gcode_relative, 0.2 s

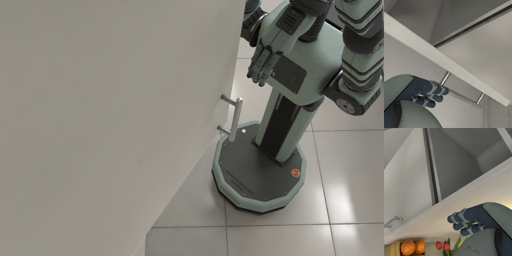R 391 -259 1607, 0 0 -100, 100 0 0, 81, tips 13 -10 103, 18 89 104, 3 90 105, -11 90 102. L 400 75 1607, 0 0 -100, -100 0 0, 81, tips 13 10 103, 18 -89 104, 3 -89 105, -11 -90 102. Camera 808 273 2171, -32 -32 -89, -69 72 -1

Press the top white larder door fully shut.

T1 G91 G1 X-0.1 Y0.4 Z0.5
T2 G91 G1 X-0.1 Y0.4 Z-0.3
